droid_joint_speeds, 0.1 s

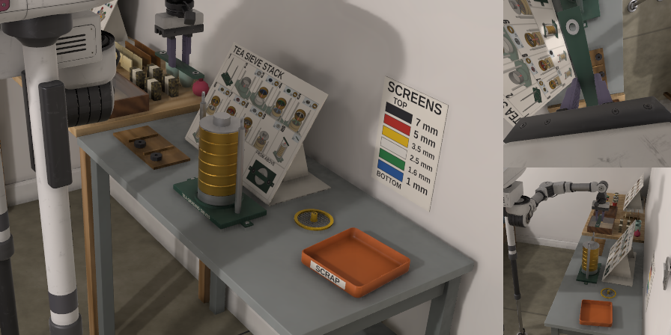R joints -84 97 82 89 82 99 86, 668 344 286, -1 -1 -100, -100 4 1, 27. Torso joints 684. Base. Camera -329 -1234 959, 55 70 -46, 80 -60 5

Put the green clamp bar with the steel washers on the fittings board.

[0.05, -0.10, 0.13, -0.45, 0.15, -0.09, 0.42, 0.85, 0.000, 0.000, 0.000, 0.00]
